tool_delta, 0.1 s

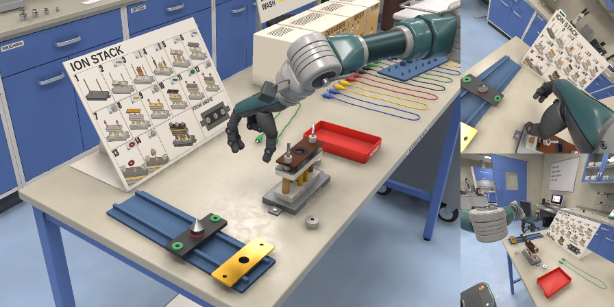R 41 485 853, -1 100 0, -78 -1 62, 51, tips 15 14 124, 24 79 125, 7 80 125, -10 41 66, -21 39 60. Base. Camera 636, 0 50 87, 100 0 0

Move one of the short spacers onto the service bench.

R465495479500499499501t500499500i500500500m500500500r500500500l501500499 B500500500
